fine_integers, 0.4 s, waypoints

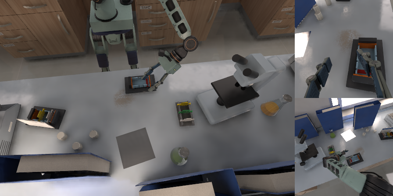R 547 214 99, 27 -71 -65, -94 -35 1, 68. Base. Camera 996 169 831, -44 4 -90, 11 99 -1
54707,21425,9910,20442,-14091,9411,6781,0,0,0

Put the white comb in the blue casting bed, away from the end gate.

60882,28795,10250,24381,-9035,11539,6783,10,-20,-1
